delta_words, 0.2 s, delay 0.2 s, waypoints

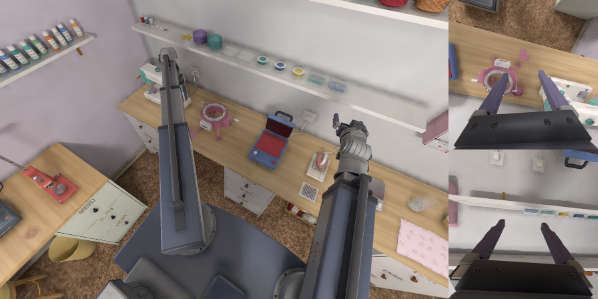R 488 537 475, 43 36 83, -89 0 46, 80. L -251 694 786, 0 100 0, -98 0 21, 66. Camera 1082, 0 85 53, 100 0 0

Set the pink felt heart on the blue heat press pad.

R left 2 near 2 tipaway 0 L left 1 down 1 tipaway 0 close 4
